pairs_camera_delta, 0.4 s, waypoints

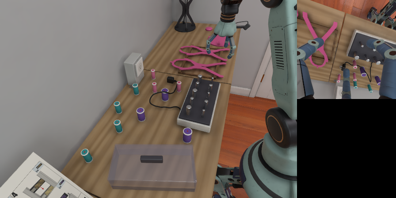R 354 -235 926, 10 72 69, -59 60 -54, 100, tips 0 -62 147, 49 28 147, -49 28 147. Base. Camera 716, -9 -72 -69

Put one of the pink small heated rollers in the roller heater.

position x=-78 y=+47 z=+26 rotation rx=+1.2 ry=+10.2 rz=+9.9 grip=-30 thumb thumb_x=+0 thumb_y=+13 thumb_z=+0 index index_x=-16 index_y=-9 index_z=+0 middle middle_x=+16 middle_y=-9 middle_z=+0 | base forward=+0 left=+0 turn_left=+0.0
